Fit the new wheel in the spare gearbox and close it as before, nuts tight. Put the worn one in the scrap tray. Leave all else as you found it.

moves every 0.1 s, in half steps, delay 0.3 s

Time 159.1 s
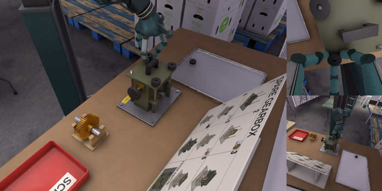C545 R505601406499600501400499499028t500477649i520512651m481511650e451557459

R500500500498558498500t500503499
R502498500500520498500i499500500
R500500500500504500500
R500500500m504498498
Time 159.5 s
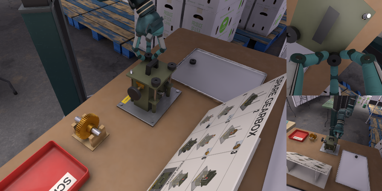C545 R505601406500600500419500558028t500478649i520511651m481511650e448558464

Rt500503498i499499499
Rt500500501i495497499m504498500
Rt500511496i481489490m517490492
Rt500521490i470482480m528484482
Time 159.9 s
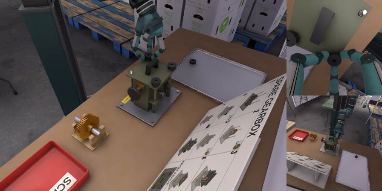C545 R505601406500600500420500560028t500478649i520511651m481511650e448558465

Rt500526485i466480474m533481475
R502500500500494500500t500524487i469482477m530483478
R502500500500464500500t500527484i466480473m533481474
R502500500500432500500t500531480i463478467m536479468
R502500500500416500500t500534477i460476462m539477463
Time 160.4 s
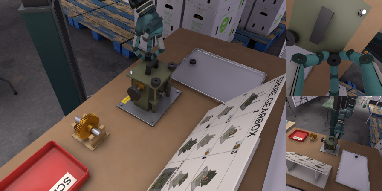C545 R505601406500600500419500558023t500479650i517510650m484509650e448558465

R502500500502414500500
R504500500502414500500
R504498500500414500500m538477463
R504498500500414500500
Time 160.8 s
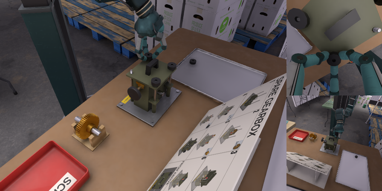C545 R505601406500600500400500504023t500479649i517510650m484509649e451557460

R504498502502420500500
R504498502502450500500
R504498502500482500500
hold
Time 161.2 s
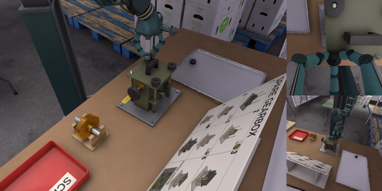C545 R505601406500600500417500444023t500479649i517510650m484509649e456556451

Ri461476463m538476463
Rt500526484i468480475m531481475
Rt500510496i487492494m512492494
Rt500499500i500500501m500500501
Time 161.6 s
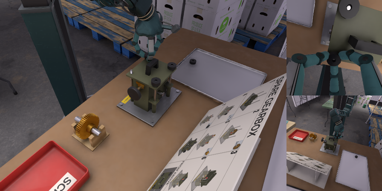C545 R505601405500600500422500437023t500479649i517510650m484509649e456556450

Rt500499500i501500500m499500500
Rt500499499
hold
R502502502502504502500
R500500502502518502500
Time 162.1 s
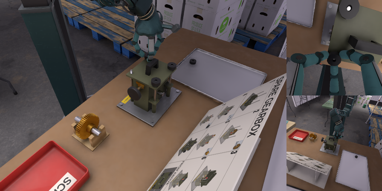C545 R505601406501600500422500437028t500477649i520511651m481511651e457555450

R500500502500536500500i498499499m503498499
R500502502498564500500t500501500m504498498
R498502502500590502500i498499499
R498500502500602502500i498499499m504497498
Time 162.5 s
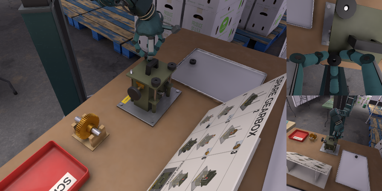C545 R505601405500600500415501448029t500477649i519511651m480512651e456556451

R500500502500602500500t500502500m504498498
R500500502498602500500i497498498
R500500502498596500500
R500500502498560498500t500502500
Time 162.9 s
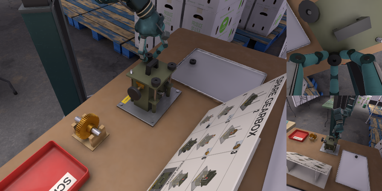C545 R505601406500600501402499518028t500477649i520511651m482511650e450558461

hold
Rt500502499i496498498
Rt500503499i495497498m504498499
Rt500501500
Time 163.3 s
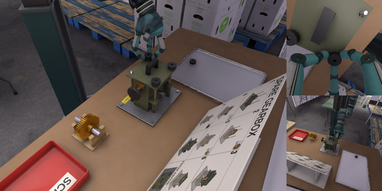C545 R505601406501600500420501559028t500477650i520512651m482510650e448558465

Rt500512496i482489491m517490492
Rt500523489i470483480m528484481
Rt500525487i468481477m530482478
R500500502500494500500t500526485i467481475m532482475
R500500502500464502500t500529482i463479470m536479470
R500500502500432502500t500532478i460477464m539478464
R500500502500418500500t500533477i459476462m540477462
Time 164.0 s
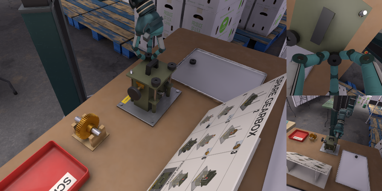C545 R505601406501600500419501559024t500480650i518510650m483510650e448558465

R500500502502414500500
R498498502502414500500
R498498502500414500500
R498500502500414500500
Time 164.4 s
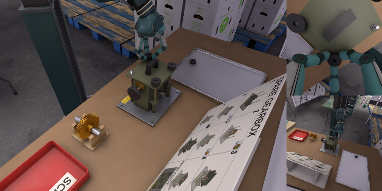C545 R505601406500600500401500513023t500481649i518510650m483510649e451557460

R498500502500420500500
R498498502502452500500
Rt500530480i461478465m539477464
R500500502500498500500t500525485i466481473m535480472
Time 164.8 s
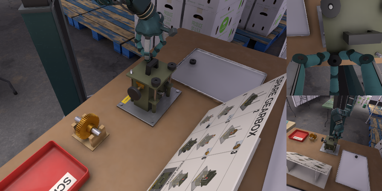C545 R505601406500600500414500449023t500481649i518510650m483510649e456556451

Rt500527484i464480471m536479470
Rt500530480i461478465m540477464
Rt500525485i466481474m534481473
Rt500509496i487493494m513492494
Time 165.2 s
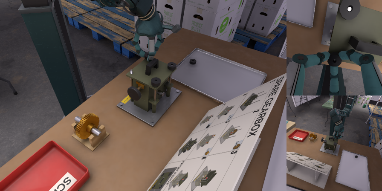C545 R505601406500600500422500437023t500481649i518510650m483510649e457555450

Rt500499500i500500501m500500501
Rt500499500i501500500m499500500
Rt500499500
Ri500500499m500500499
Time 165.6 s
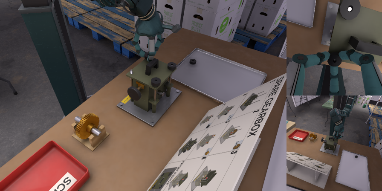C545 R505601406500600500422500437025t500480650i518511650m482510650e457555450

R500500500500504502500
R498500500500516500500i499499499
R498500500500534500500t500500499i498499499
R498500500500564500500
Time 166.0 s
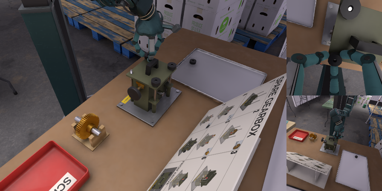C545 R505601406500600500422500438029t500478650i521512651m481511650e457555450

R500500500500590500500m501499500
R500498502498600500500i497499500
R500498502498602500500t500501500i498499500
R500500500498602500500
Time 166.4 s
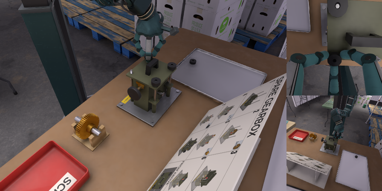C545 R505601406500600501405500470029t500478649i520512650m481511650e453557456

R500500498498594500500t500502500i497498499
R500498500498558498500t500503499
R502498500498520498500i497498498
hold
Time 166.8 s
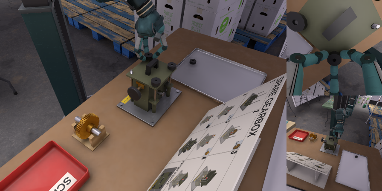C545 R505601406499600501411499545029t500477650i520512651m481511650e449558464

hold
Rt500500501i495497499m503498499
Rt500513495i479488489m520488489
Rt500525486i466480475m534481475
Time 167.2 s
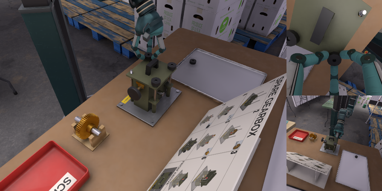C545 R505601406500600500420500559028t500478649i520512650m481511650e448558464

Rt500532479i459476463m540477464
R502498500500494500500t500533477i459476461m540477462
R502500500500464500500i460477462m539477463
R502500500500432500500
R502500500500418500500
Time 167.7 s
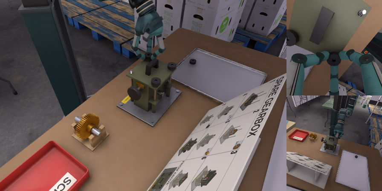C545 R505601406500600500419500558023t500479649i517510650m484509649e448558465

R502500500500414500500
R502498500502412500500
R502498500502412500500
R502498500500414500500
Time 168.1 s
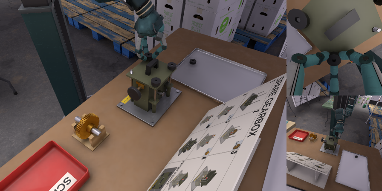C545 R505601406500600499400500505023t500480649i517510650m484509649e451557460

R502498502500420500500
R502498502502450500500
hold
hold
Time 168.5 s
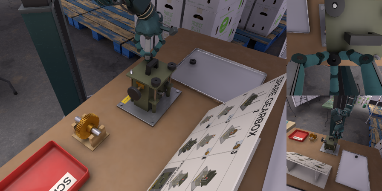C545 R505601406500600499417500444023t500480649i517510650m484509649e456556451

Rt500526484i467480474m532481475
Rt500509496i487492494m512493494
R502498504500502500500t500499500i500500501m500500501
R502500502500516500500t500499500i501500500m499500500
R502502502500534502500t500499500
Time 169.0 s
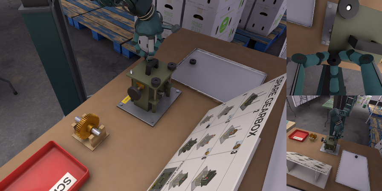C545 R505601405500600500422500438024t500479649i518510650m483510650e456555450

R500502502500564502500
R500502502500590500500
R500500502500602500500
R500500502500604500500t500501499m503498498
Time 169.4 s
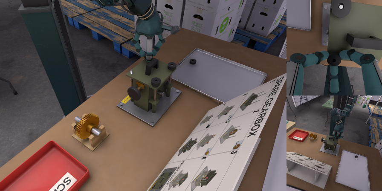C545 R505601406500600500408500461028t500477650i519511651m481511651e454556453

R498500502498602500500i498499499
R498500502498596500500
R502500498498560498500i497498499
R502500498m503498499
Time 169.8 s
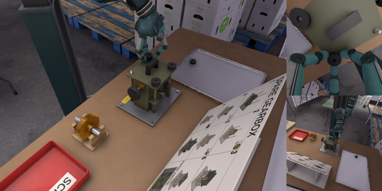C545 R505601406500600501407499536028t500477649i520511651m482511650e449558463

Rt500502499
Ri497498498
Rt500500501i494496498m505497499
Rt500516494i476486486m523487487
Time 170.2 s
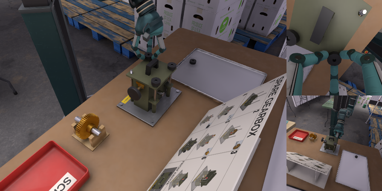C545 R505601406501600500420500560028t500477649i519511650m482511650e448558465

Rt500530483i462478468m537478469
Rt500533478i458476461m541477462
R500500498500494500500t500528482i462478468m536479469
R498498500500464502500t500524486i465480472m533481474
R498498500500432502500t500527483i461478467m536479469
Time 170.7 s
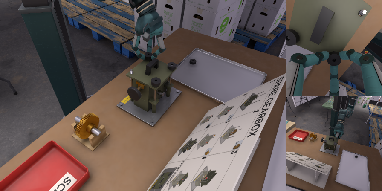C545 R505601406501600500420500559023t500479649i518510650m484509649e448558465

R498500498500416500500t500531479i458476461m539478463
R498500498500414498500
R498500498500414500500
R500500498502414500500
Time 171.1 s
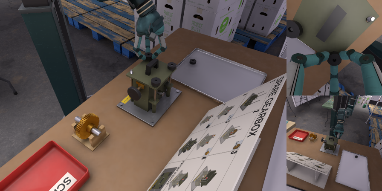C545 R505601406499600500404499529023t500480649i518510650m484509649e450558462

R500500498502414500500
R500500498502418500500
R502498500502450500500
R502498500502482500500
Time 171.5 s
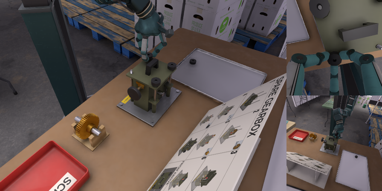C545 R505601406500600500406500465023t500480648i518510650m484509649e454556453

hold
hold
Rt500517491i475486484m523487485
Rt500499500i499500500m501500500
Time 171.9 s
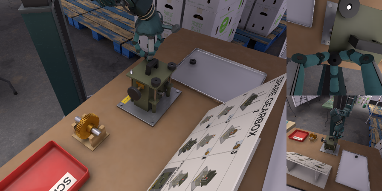C545 R505601406500600500422500438023t500480648i518510650m484509649e456556450

R502500500500508500500i501500500m499500500
R502500500500522500500t500499500
R500500500500548500500
R500502500500578500500
R500500500500596500500
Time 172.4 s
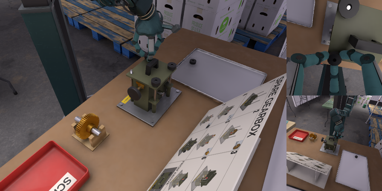C545 R505601406500600500419500442027t500478649i520511651m482511650e456556451

R498500502500602500500t500502499m502499499
R498500502498602500500m503498499
R500500500498600500500i498499500
R502500500498578498500t500503499m503498499
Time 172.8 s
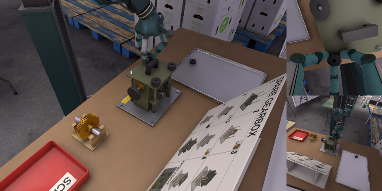C545 R505601406499600501400499499028t500477649i520512650m481511650e451557460

R502498498498538498500
Rt500503498i498499499
R498500500t500503499m504498499
Rm504498498
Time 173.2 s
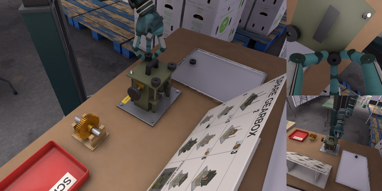C545 R505601406501600500419500558028t500477649i520512651m482510650e448558465

Rt500508498i484491493m515491493
Rt500522490i468482478m530482479
Rt500523488i467481476m531482477
hold
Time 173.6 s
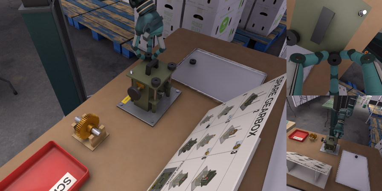C545 R505601406501600500420501559026t500478649i519511651m483510650e448558465

R498500500500480502500t500525485i464479472m533481473
R498500500500446502500t500529481i461477466m537479467
R498500500502422500500t500532478i458476460m540477462
R498500500502414500500t500531479
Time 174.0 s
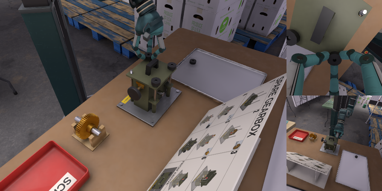C545 R505601406500600500416500555023t500480649i518511650m484509650e448558464

R498500500500414500500
R498500500500412500500
R498500498502412500500
R498500498502414500500
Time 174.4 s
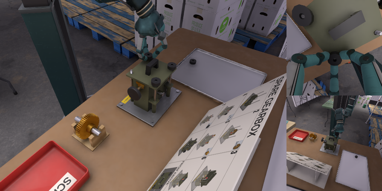C545 R505601406499600500400499497023t500480648i518511650m484509649e451557459

R500500498502432500500
R500500498502468500500
hold
hold
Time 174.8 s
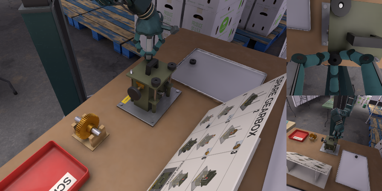C545 R505601406500600500419499441022t500480648i518511650m485509649e456556451

Rt500524486i465480474m532482475
Rt500509496i486492493m512493493
R500500498500502500500t500499500i500500501m500500501
R500500498500514500500t500499500i501500500m499500500
R500502498500534500500
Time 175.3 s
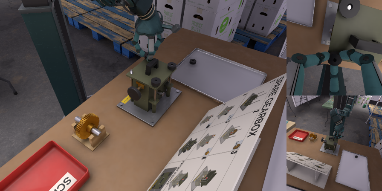C545 R505601406500600500421500438023t500480649i519511650m484509650e456555450

R500502500500564500500
R500500500500588500500
R500500500500600500500
R498502500498602500500t500502499m502499499
